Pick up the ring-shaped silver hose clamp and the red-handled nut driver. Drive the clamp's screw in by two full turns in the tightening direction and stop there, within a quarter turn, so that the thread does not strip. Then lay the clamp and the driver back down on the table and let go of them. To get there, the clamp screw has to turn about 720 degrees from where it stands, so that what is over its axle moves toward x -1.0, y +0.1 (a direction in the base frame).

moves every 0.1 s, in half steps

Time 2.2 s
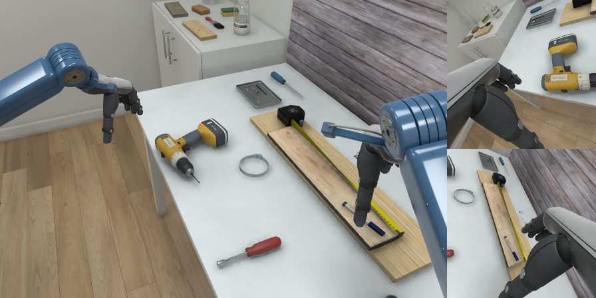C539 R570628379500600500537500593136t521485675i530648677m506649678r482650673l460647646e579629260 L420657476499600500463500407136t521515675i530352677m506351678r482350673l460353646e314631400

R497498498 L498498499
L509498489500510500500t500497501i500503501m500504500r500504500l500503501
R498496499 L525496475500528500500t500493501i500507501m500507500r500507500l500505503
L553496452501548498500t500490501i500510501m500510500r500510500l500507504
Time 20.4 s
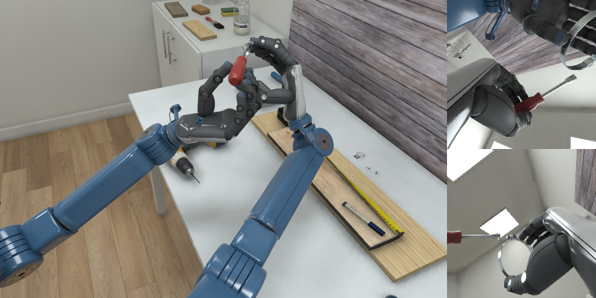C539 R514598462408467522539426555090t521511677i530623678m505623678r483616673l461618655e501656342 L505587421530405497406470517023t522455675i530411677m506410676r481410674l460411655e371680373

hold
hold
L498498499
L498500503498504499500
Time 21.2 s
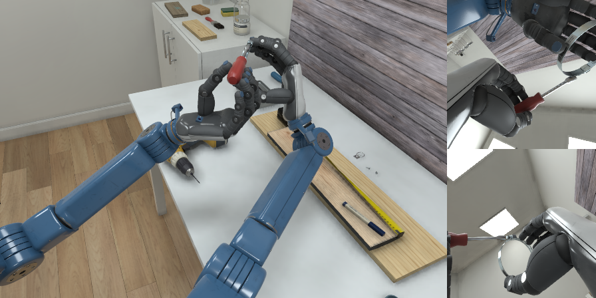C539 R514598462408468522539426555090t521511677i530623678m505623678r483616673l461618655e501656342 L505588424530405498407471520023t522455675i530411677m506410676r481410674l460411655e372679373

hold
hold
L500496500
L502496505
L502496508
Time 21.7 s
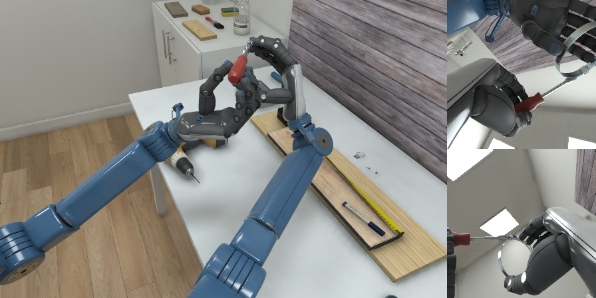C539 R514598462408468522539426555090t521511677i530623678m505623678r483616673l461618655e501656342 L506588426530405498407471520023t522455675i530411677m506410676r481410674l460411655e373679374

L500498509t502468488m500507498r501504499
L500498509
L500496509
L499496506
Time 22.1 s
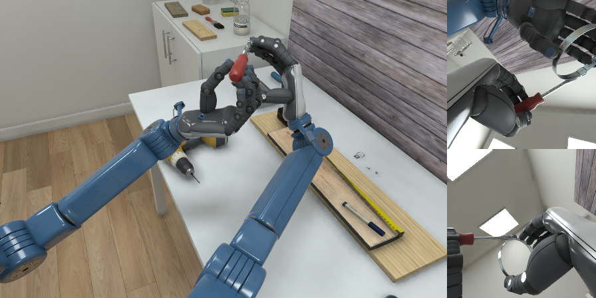C539 R514598462408467522539427556090t522512677i529623678m505623678r483616673l461618655e501656342 L506588427530404498407471521023t522455675i530411677m506410677r482410674l460411655e374678374

R496496495501500498500 L498496503499500502500
R501494494499500490500 L496494502501500510500
R508492491497500477500 L494492503504500521500
R515486490494500462500 L489490503510500535500e417432575
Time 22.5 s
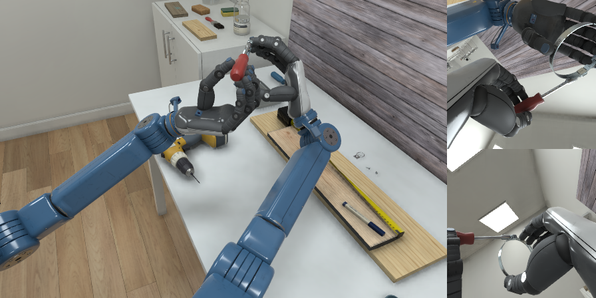C539 R515599462405478522531425558090t522512677i529623678m505623678r483616673l461618655e505654342 L507588427539408496410461520023t521455675i530411677m506410677r482409675l460411655e368674379

R519484490492500454500t501539494m502485498 L486490504512500548500e401406589
R522480489490500448500 L484486505512500553500e403384590
R520480488490500448500 L486486504512500553500e418374580
R520478488490500448500 L488484505513502551500e437366570
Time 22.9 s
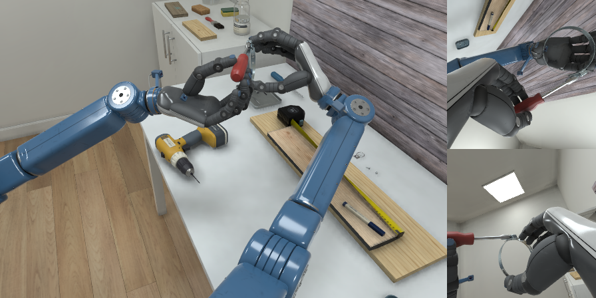C539 R519597461403515521503424564090t522512677i529623678m505623678r483616673l461618655e521642341 L506588427569429489430430516023t521455675i530411677m506410677r482409675l460411655e348652396

R518478489491500451500 L491484504514502549500e449360561
R517476491491500451500 L491482504514500549500e460354551
R514474492492500449500 L491482504513500551500
R511470493490500448500 L491480504512500553500
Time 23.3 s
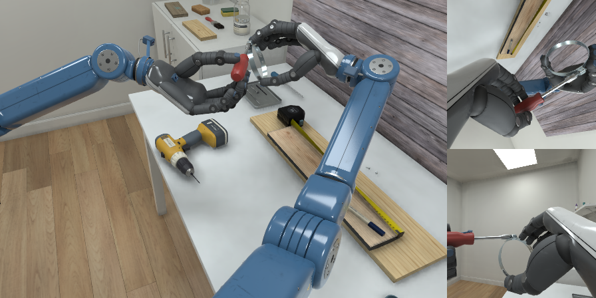C539 R523595460415549518477433570090t522512677i529623678m505623678r483616673l461618655e531626341 L506587428589458484459409509023t522455675i530411677m506410677r482410675l460411655e338623407

R508470491490500448500 L494480503512500553500
R507468492491498447500 L496480502513500554500
R504468493491498447500 L499480502513500554500
R501468494491500447500 L499478502513500554500
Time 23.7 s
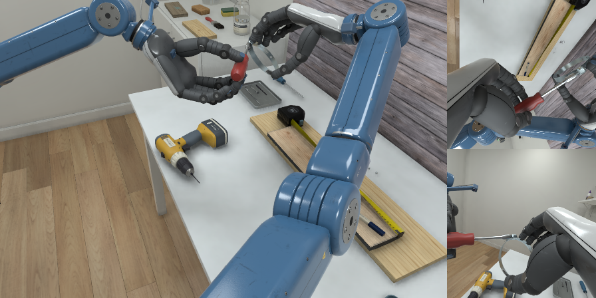C539 R526591460439578512454452575090t522512677i529623678m505624678r483616673l461618655e535606342 L505587428598496481496400501023t522455675i530411677m506410677r482410674l460411655e341596411

R499468493491500447500 L502480501513500554500
R497468494488498447500 L503480499514500552500e579388487
R491468495488498447500 L504480500514500552500e588392478
R489468496491498447500 L504480500514498552500e601402472
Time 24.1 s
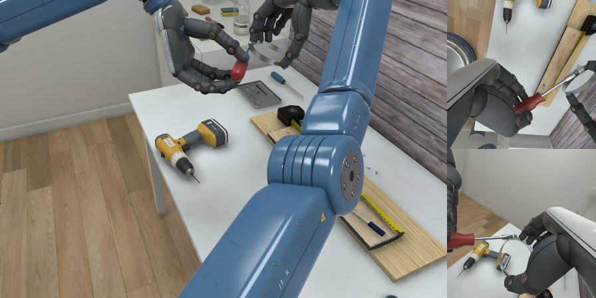C539 R528586459472596504441479578090t521512677i529623678m505624678r483616673l461618655e532587345 L506586428592534481533406492023t523455675i530411678m506410677r482411674l460411655e355572408

R486470497491496447500 L505482498514498552500e606410463
R483472497488496447500 L508484498514498552500
R479472497488498447500 L508486498514500552500
R481474496492498454500 L508488498512498544500
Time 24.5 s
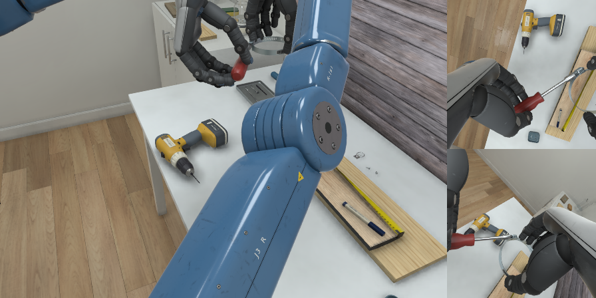C539 R527581460508600495439509578090t521512677i529623678m505623678r483616673l461618655e522572348 L506585428573567485565426485023t523455675i530411678m506410677r482411674l460411655e378555399

R484482496495496465500 L506490497511498534500
R489490496496498479500 L501494494509498521500
R494494494499498490500 L496496486
R494496494 L494496483
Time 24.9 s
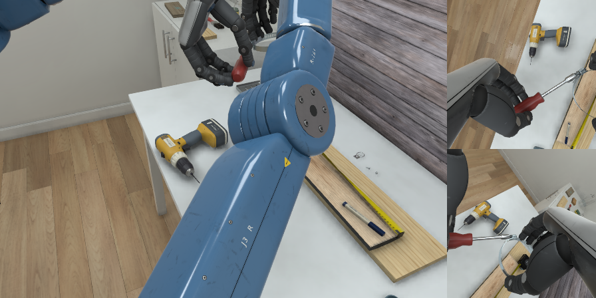C539 R527579459521597493440519577090t521512677i530623678m506623678r483616673l461618655e517567349 L506585426564576489574435483023t523455675i531411678m506410677r482411674l460411655e389549393

L493496480501500498500
R498504495504500514500 L491500483497500485500
R507514492508500534500 L487504490494500467500
R514524492513500551500 L485508503487500449500
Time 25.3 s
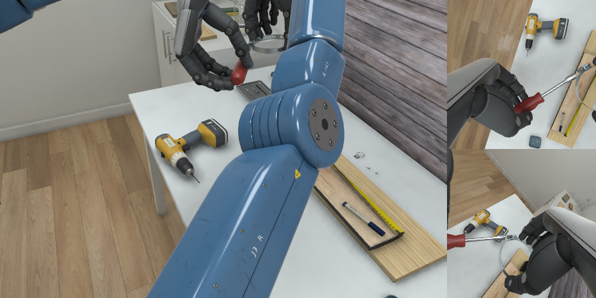C539 R527581459506600497437505578090t521512677i530623678m506623678r483616673l461618655e521571348 L506585424576564488562423485023t523455675i531411678m506410677r482411674l460411655e379553398

R513530493513502562500 L485512506484502438500
R513536493514502568500 L484514505483502433500
R507536492516502569500e546594484 L486512501482502430500
R502536492514502568500 L487512499484502431500
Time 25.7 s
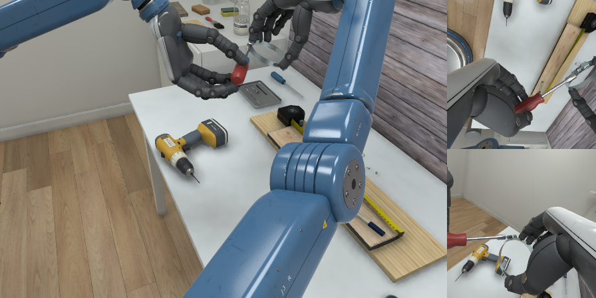C539 R527588459459591509444467576090t521512677i530623678m506623678r483616673l461618655e533590344 L505586424597519483519402495023t523455675i531411678m506410677r482411674l460411655e353576409

R501534494513502567500 L489514499485502434500
R496532495513500562500 L493514501484502438500
R492530498512500560500 L495514502485502441500
R488530500511502557500 L496514500487502442500e477644484
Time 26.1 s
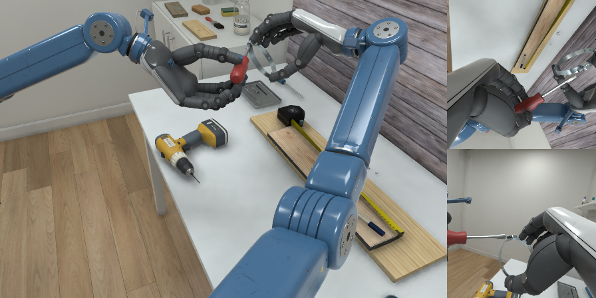C539 R525593460424563517466439572090t521512677i530623678m506623678r483616673l461618655e535613341 L505586424595474483475403506023t523455675i531411678m506410677r482411674l460411655e339605410

R487526499511502554500 L498514499489502446500e492640477
R482522499512500553500 L501512498488500447500e511642469
R479522500510498552500 L501512498488500447500e522638464
R478522502511500550500 L503514499490500448500e534634457
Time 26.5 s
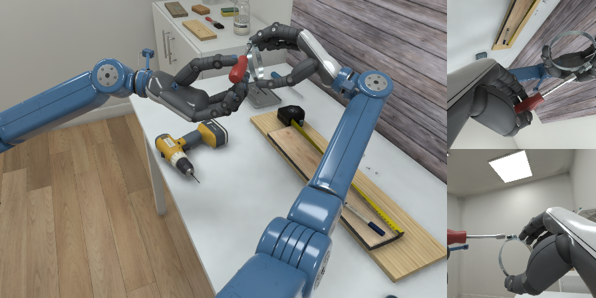C539 R521596460407529521492425566090t521512677i530623678m506623678r483616673l461618655e528633340 L505587424579440486441420513023t523455675i531411678m506410677r482411674l460411655e338632405

R478518502509500549500t503539495i498475498 L504512498489498450500e550634448
R478514502510500547500 L505510498490498453500e568638437
R477510501511500545500 L505510498489498455500e592644419
R476512502509498544500 L506510497489500455500e614646399
